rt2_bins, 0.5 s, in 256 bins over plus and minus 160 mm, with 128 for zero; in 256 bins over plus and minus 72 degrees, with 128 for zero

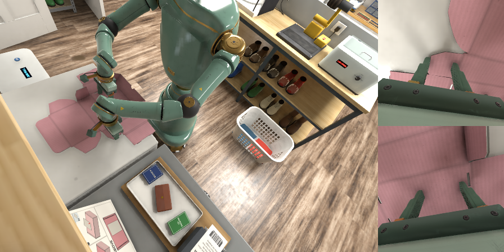R 524 -54 16, 19 0 -98, 3 -100 0, 76. L 596 136 16, 0 -4 -100, 3 -100 4, 45. Base. Camera 716 534 785, -48 -24 -85, -72 66 22

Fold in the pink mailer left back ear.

0 128 128 128 128 128 128 79 128 118 148 140 128 128 153 128 128 128
